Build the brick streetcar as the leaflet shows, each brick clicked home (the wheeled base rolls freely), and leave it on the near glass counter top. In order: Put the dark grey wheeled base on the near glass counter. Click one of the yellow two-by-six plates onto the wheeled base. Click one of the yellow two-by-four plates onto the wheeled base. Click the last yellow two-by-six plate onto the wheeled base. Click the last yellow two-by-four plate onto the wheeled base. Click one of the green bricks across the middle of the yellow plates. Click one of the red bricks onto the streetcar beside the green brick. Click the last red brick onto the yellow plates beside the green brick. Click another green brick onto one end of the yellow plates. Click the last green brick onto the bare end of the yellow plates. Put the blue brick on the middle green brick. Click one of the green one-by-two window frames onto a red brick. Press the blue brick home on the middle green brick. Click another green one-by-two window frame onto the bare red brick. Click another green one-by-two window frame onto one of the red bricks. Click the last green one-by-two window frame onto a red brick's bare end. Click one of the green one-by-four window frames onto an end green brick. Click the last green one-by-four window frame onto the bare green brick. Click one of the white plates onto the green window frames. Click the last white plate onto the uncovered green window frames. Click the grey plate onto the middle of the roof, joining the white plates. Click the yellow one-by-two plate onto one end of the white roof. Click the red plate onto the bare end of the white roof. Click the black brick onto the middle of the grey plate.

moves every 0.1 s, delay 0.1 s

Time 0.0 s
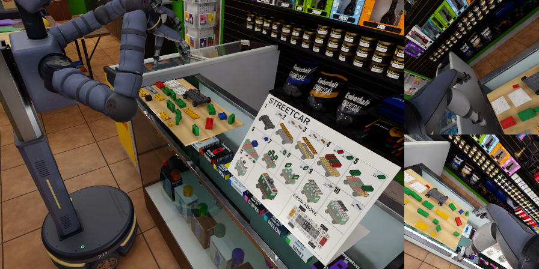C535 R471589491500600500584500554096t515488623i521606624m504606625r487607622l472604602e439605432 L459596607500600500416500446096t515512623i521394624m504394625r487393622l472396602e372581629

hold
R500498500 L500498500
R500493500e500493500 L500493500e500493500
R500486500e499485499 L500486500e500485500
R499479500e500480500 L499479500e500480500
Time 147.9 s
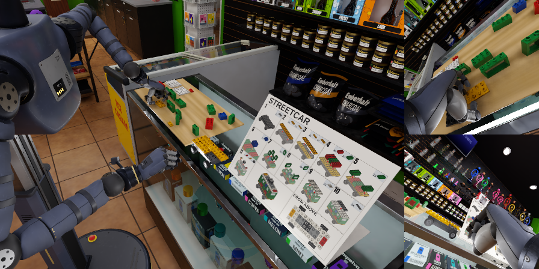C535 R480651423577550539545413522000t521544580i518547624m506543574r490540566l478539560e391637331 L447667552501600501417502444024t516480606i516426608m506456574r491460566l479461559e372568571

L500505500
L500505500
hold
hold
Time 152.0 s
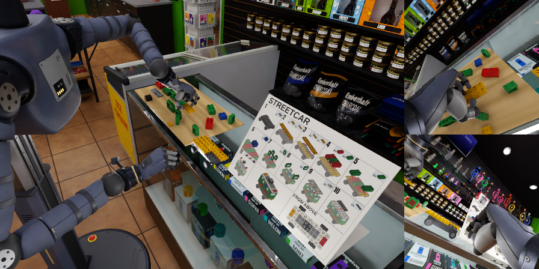C535 R481651423577550539545413522000t521544580i518547624m506543574r490540566l478539560e391637331 L485649505502600498415501447015t517474606i517432608m506456568r490459561l478460555e425577560

L517501450499501500500e542507464
L517501449499501500500e539508461
L517501449e535509460
L517501449499501500500e532508457
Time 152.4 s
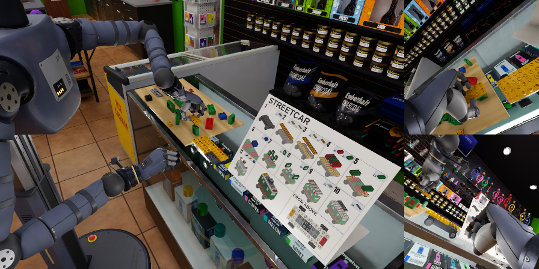C535 R480651423577550539545413522000t521544580i518547624m506543574r490540566l478539560e391637331 L492649483502600497414500448015t517474606i517432608m506456568r490459561l478460555e443581545

L517501450499501500500e528507457
L518500450499501499500e525506455
L517501451499501499500e521506455
L516503453e517507457
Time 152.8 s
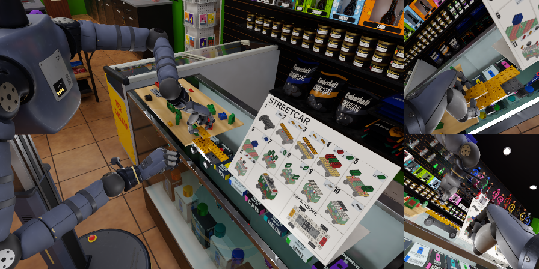C535 R480651423577550539545413522000t521544580i518547624m506543574r490540566l478539560e391637331 L500650461502600496414500449015t517474606i517432608m506456568r490459561l478460555e455584526

L514506458e513507460
L511511467499501500500
L508515476
L505517487
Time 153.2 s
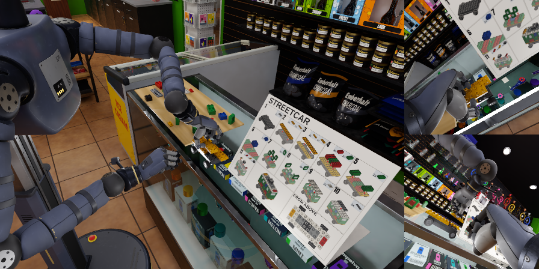C535 R481651423577550539545413522000t521544580i518547624m506543574r490540566l478539560e391637331 L506653443502600495413499450015t517474606i517432608m506456568r490459561l478460555e461587509

L502515494
L500509499
hold
L500500500
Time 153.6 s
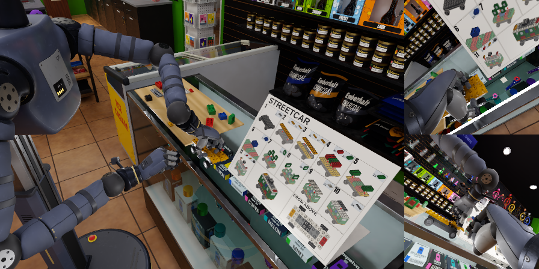C535 R480651423577550539545413522000t521544580i518547624m506543574r490540566l478539560e391637331 L507659439502600495413499450015t517474606i517432608m506456568r490459561l478460555e461591505

hold
L500500500500500499500
L500501503497501496500
L501502505495501494500
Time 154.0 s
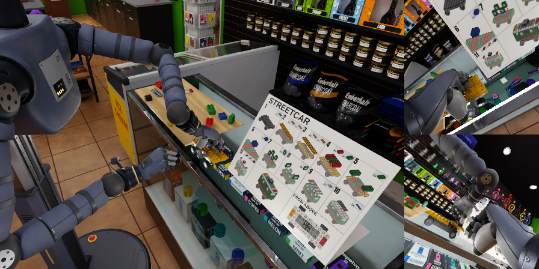C535 R480651423577550539545413522000t521544580i518547624m506543574r490540566l478539560e391637331 L507659439503600494413500451015t517474606i517432608m506456568r490459561l478460555e461591505

L501502506496501495500
L501503505
L500503503
L500503501
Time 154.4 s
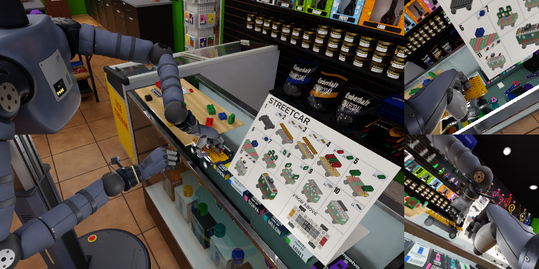C535 R480651423577550539545413522000t521544580i518547624m506543574r490540566l478539560e391637331 L508660441509599490413503452015t517474606i517432608m506456568r490459561l478460555e460592509

L500502500
L500502500
hold
hold
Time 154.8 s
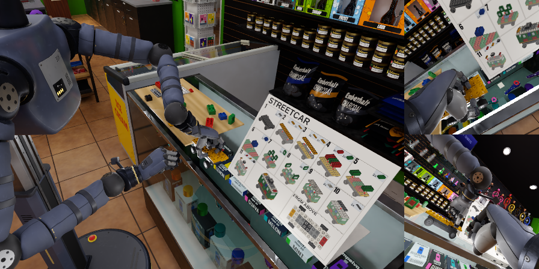C535 R480651423577550539545413522000t521544580i518547624m506543574r490540566l478539560e391637331 L508660441509599490413503452015t517474606i517432608m506456568r490459561l478460555e460592509

hold
hold
Lt499499500i500502500
L500501500t500500499i500501500
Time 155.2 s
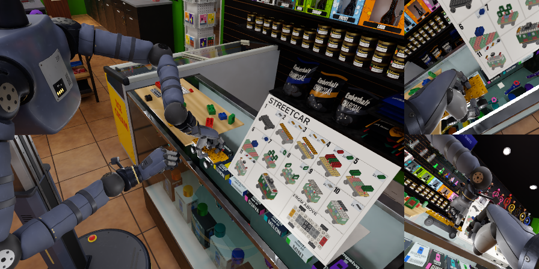C535 R480651423577550539545413522000t521544580i518547624m506543574r490540566l478539560e391637331 L508660441509599490413503452015t517474606i517432608m506456568r490459561l478460555e460593509

Lt500502500i500498500
Lt500503500i500497500
Lt500503500i500496500
Lt500502500
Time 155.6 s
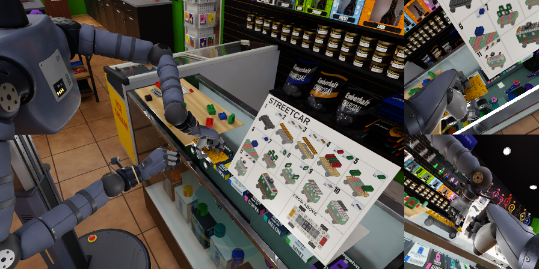C535 R480651423577550539545413522000t521544580i518547624m506543574r490540566l478539560e391637331 L508661441509599490413503452018t517477606i517431607m506456568r490459561l478460555e460593509

Li499497501
hold
Li499498501
Li499498501
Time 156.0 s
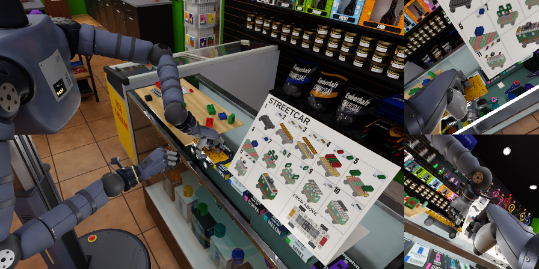C535 R480651423577550539545413522000t521544580i518547624m506543574r490540566l478539560e391637331 L508660441509599490413503452020t517478606i517429607m506456568r490459561l478460555e460593509

Li499498501
hold
Li499498501
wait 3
L500500500
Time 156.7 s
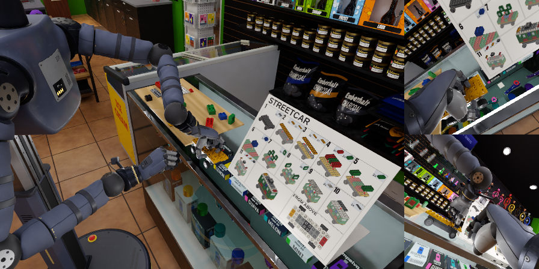C535 R480651423577550539545413522000t521544580i518547624m506543574r490540566l478539560e391637331 L508660441509599490413503452021t517478606i517428607m506456568r490459561l478460555e460593509

L501499500
L501496501
L501492501
L500489500i500501500m500500502r500500502l500500501e502491501
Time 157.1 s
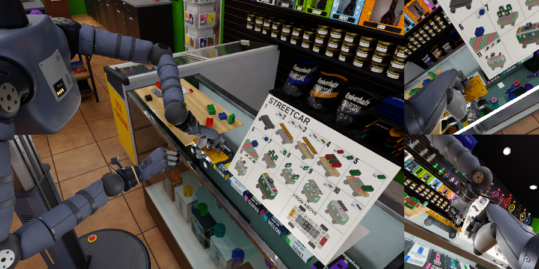C535 R480651423577550539545413522000t521544580i518547624m506543574r490540566l478539560e391637331 L508660441509599490413503452022t517478606i516426608m506456568r490459561l478460555e460592509

L499492499m500500504l500500502
Lm500500504r500500502
Lm500500503r500500502l500500502
Li500501499m500500502r500500502
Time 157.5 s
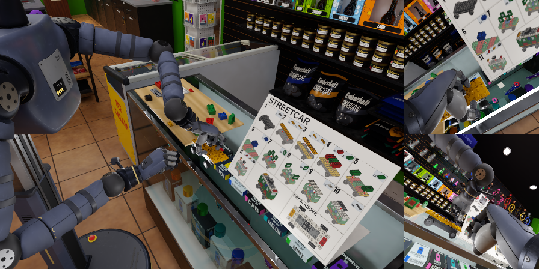C535 R480651423577550539545413522000t521544580i518547624m506543574r490540566l478539560e391636331 L508657441509599490413503452021t517478606i516427608m506456572r490459563l478460557e460590510

L500500500501500501500t500496500i500505499r500501503l501501502
L499502500505498505500i501505500m500500501r500501502
L498502499510497509500t500496500i500505500
L498501499508498507500i500505500
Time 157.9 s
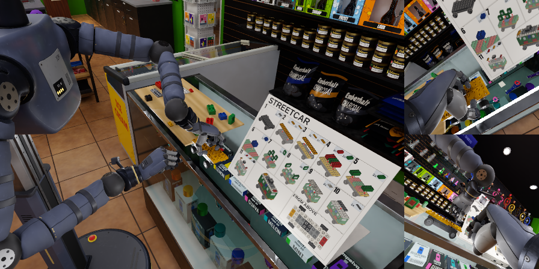C535 R480651423577550539545413522000t521544580i518547624m506543574r490540566l478539560e391636331 L508657442506600493413502451016t517475606i517431608m506456574r490460566l479461559e461590508

L500501499i501505500
L500503501t501498500i501505500
L499506501t501497500i501505500
L500507501t500496500i500505500
